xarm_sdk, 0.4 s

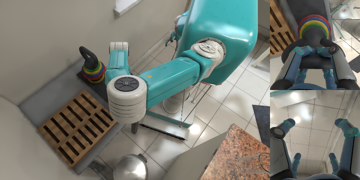R 152 -333 667, 0 0 -100, 53 -85 0, 109, tips 0 -61 123, 61 0 123, 0 62 124, -61 0 123. L 339 296 966, 0 0 -100, 8 -100 0, 0, tips 0 7 119, 4 0 118, 0 -6 118, -5 0 118. Base. Camera 147 685 1670, 14 -45 -88, -94 -33 2
right.set_servo_cartesian([151.6, -333.2, 667.5, 180.0, -0.1, 32.0])
right.set_gripper_position(737)
right.move_thumb(0.0, -61.1, 123.3)
right.move_index(61.2, 0.0, 123.3)
right.move_middle(0.0, 61.6, 123.6)
right.move_ring(-61.3, 0.0, 123.2)
left.set_servo_cartesian([338.7, 295.7, 965.6, -180.0, -0.3, 4.6])
left.set_gripper_position(2)
left.move_thumb(0.0, 7.3, 118.9)
left.move_index(4.0, 0.0, 117.7)
left.move_middle(0.0, -6.4, 118.4)
left.move_ring(-5.1, 0.0, 117.9)
base.move(0.0, 0.0, 0.0)

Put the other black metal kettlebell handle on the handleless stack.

right.set_servo_cartesian([151.3, -333.1, 667.8, 179.9, -0.1, 32.0])
right.set_gripper_position(735)
right.move_thumb(0.0, -61.0, 123.4)
right.move_index(61.0, 0.0, 123.3)
right.move_middle(0.0, 61.4, 123.6)
right.move_ring(-61.5, 0.0, 122.8)
left.set_servo_cartesian([336.9, 298.4, 964.9, -180.0, -0.3, -31.5])
left.set_gripper_position(1)
left.move_thumb(-1.0, -8.7, 107.7)
left.move_index(-19.0, -2.0, 97.6)
left.move_middle(-2.0, 16.6, 100.5)
left.move_ring(17.5, -1.5, 99.6)
